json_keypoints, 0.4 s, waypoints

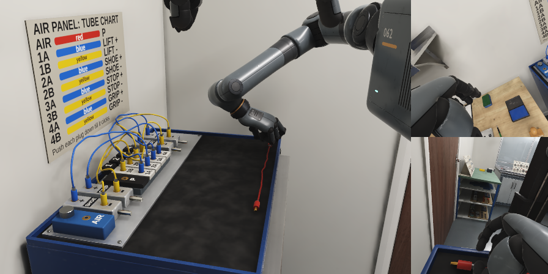R 273 -448 31, -27 -36 -89, -87 48 7, 6, tips 17 31 108, 25 63 109, 6 43 75, -13 41 67. L 421 331 441, 0 0 -100, -100 0 0, 96, tips 17 13 122, 29 -106 123, 6 -107 125, -18 -107 121. Base. Camera 460 652 453, 1 -94 -35, -100 -1 0
{"right": {"points": [305.8, -405.2, 137.8, 284.5, -454.2, 29.6, 262.0, -441.7, 31.4], "thumb": [17.1, 30.9, 107.6], "index": [25.4, 62.7, 108.6], "middle": [5.6, 43.5, 74.7], "ring": [-13.1, 40.5, 66.8]}, "left": {"points": [420.9, 331.5, 561.3, 363.2, 331.3, 441.1, 479.2, 331.3, 441.4], "thumb": [16.9, 12.6, 122.0], "index": [29.1, -106.0, 123.5], "middle": [5.6, -106.9, 124.6], "ring": [-18.0, -107.0, 121.0]}, "base": [0.0, 0.0, 0.000]}

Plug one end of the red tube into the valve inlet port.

{"right": {"points": [304.1, -425.5, 117.1, 281.8, -468.0, 6.3, 259.5, -454.6, 8.7], "index": [25.0, 62.7, 108.6], "middle": [5.6, 43.5, 74.8], "ring": [-13.2, 40.5, 66.9]}, "left": {"points": [421.0, 331.8, 561.2, 363.3, 331.5, 441.1, 479.3, 331.6, 441.4]}}
